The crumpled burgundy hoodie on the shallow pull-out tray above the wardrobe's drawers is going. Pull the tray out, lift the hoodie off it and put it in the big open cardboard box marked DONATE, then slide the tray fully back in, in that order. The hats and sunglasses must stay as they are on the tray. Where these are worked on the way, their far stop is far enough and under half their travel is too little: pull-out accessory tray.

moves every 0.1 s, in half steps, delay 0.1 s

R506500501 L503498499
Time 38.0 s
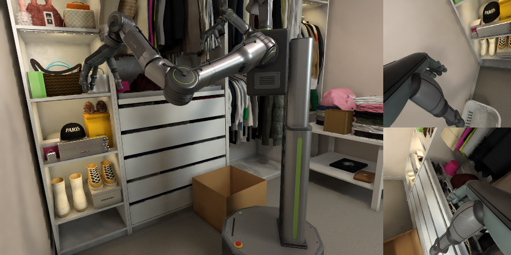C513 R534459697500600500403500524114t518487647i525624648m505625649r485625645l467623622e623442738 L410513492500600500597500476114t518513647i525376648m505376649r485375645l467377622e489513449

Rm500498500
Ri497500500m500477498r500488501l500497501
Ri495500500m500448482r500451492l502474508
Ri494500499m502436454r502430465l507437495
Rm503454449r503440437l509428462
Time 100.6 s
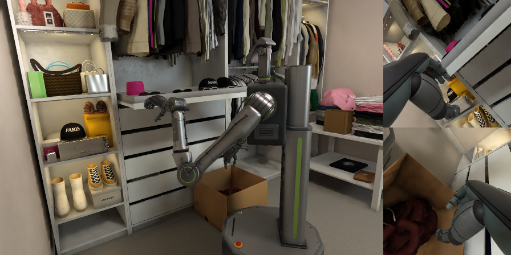C513 R568692707500596527410512458035t518519648i517593649m507551588r488548578l475546571e669613694 L444555582445563555531576443065t518488648i525403649m505407649r485406645l467410630e491615501

L555468580538520504500t500495500i500505500m500505500r500505500l500505500
L548472565535516502500t500495500i500505500m500505500r500505500l500505500
L538476553529514501500t500495500i500506500m500505500r500505500l500505500
L516484547518508500500t500495500i500506500m500505500r500505500l500505500
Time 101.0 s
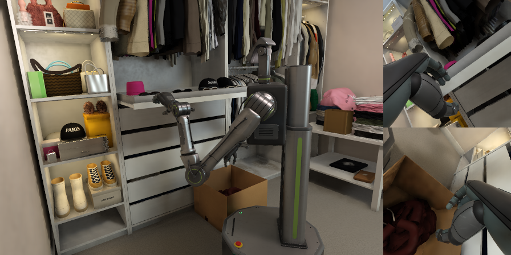C513 R567689707500596527410512458035t518519648i517593649m507551588r488548578l475546571e670610697 L454549597451548573524588458053t518482648i525409649m505413649r485412645l467416630e500624521

L493490544t500495500i500506500m500505500r500505500l500505500
L478496543t499494500i500506500m500505500r500505500l500505500
L476498537t499494500i500506500m500505500r500505500l500505500
L485498524t500494500i500506500m500505500r500505500l500506500
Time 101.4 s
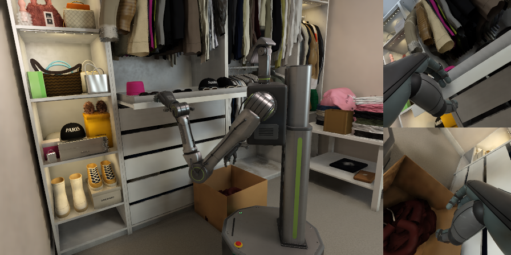C513 R567689707500596527410512458035t518519648i517593649m507551588r488548578l475546571e670610697 L453547605453544577523590462040t518476648i525417650m505419649r485419645l467422630e505626532

Lt500494500i500506500m500505500r500505500l501506500
Lt500494500i500506500m500505500r500505500l501506500
Lt500494500i500506500m500505500r500505500
Lt500494500i500506500m500505500r500505500l500502500
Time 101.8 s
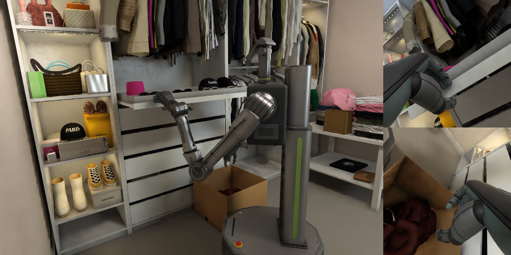C513 R567689707500596527410512458035t518519648i517593649m507551588r488548578l475546571e670610697 L451547607453544577523590462026t518469648i525425650m505425649r485425645l467429630e505625536

Lt500494500i500506500m500505500r500505500
Lt500494500i500506500m500505500r500505500
R501496498 L502498496t500494500
L503498495t500494500
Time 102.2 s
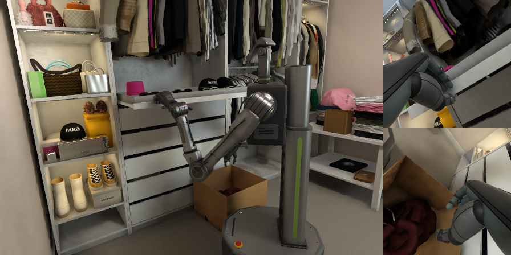C513 R567689707500596527410512458035t518519648i517593649m507551588r488548578l475546571e670610697 L451547607453544577523590462012t518461648i525432650m505432649r485431645l467431630e505625536

Lt500495499i500503499
Lt501488496i500506497m500504498
Lt500498500i501500500m500501500
Li500498501
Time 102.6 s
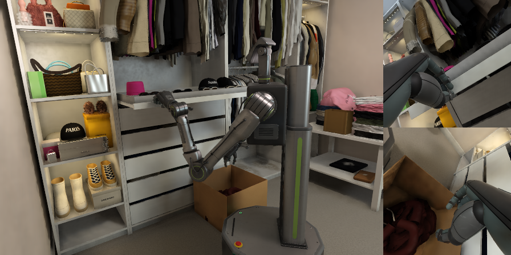C513 R567689707500596527410512458035t518519648i517593649m507551588r488548578l475546571e670610697 L452547607453544577523590462000t519452646i525437648m505435648r485432645l467431630e505625536

Li500497501
L498496504
L493496514
L484498528
L475500539
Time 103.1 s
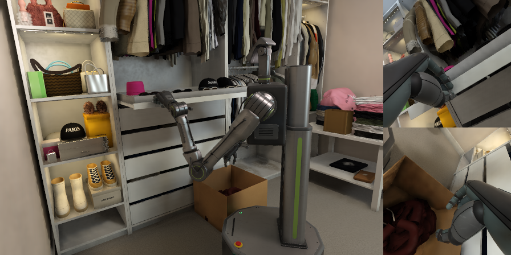C513 R567689707500596527410512458035t518519648i517593649m507551588r488548578l475546571e670610697 L451547608453544577523590462004t518455648i525434649m505434649r485432645l467431630e505625537

L467500551
L460500565i500497501m499498501
L452500576
L447500585
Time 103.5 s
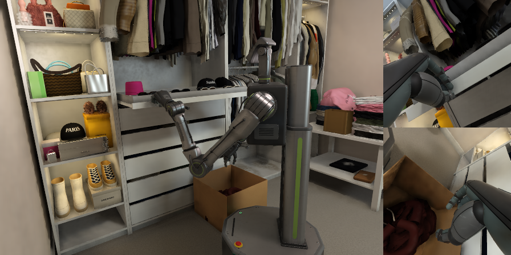C513 R568689707500596527410512458035t518519648i517593649m507551588r488548578l475546571e670610697 L446547616453544577523590462002t518455648i525436648m505435649r485432645l467431630e505622544

L441500593i501496502
L438498599m500497501
L435498604
L434498606i500496501m500499500
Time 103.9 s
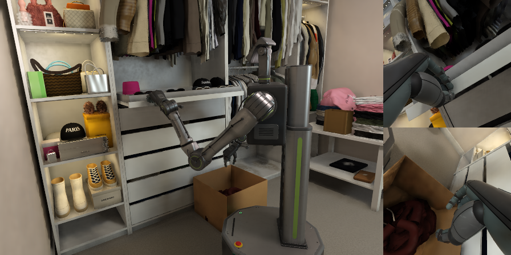C513 R567689707500596527410512458035t518519648i517593649m507551588r488548578l475546571e670610697 L436547632454544577523590462003t518455648i525435649m504433649r485432645l467431630e504616554

L436498607
L435498604i500495501
L435498604
L436498602
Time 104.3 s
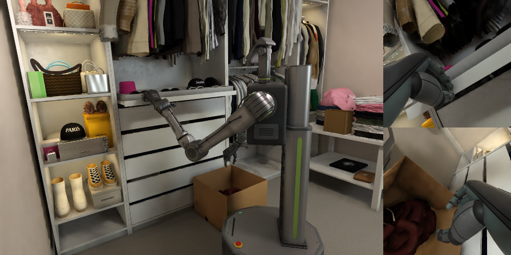C513 R567689707500596527410512458035t518519648i517593649m507551588r488548578l475546571e670610697 L425547651454544577523590462004t518455648i525434649m504433649r485432645l467431630e500607563

L442498596m501500500
L446498587
L454496577m500501500
L459496567
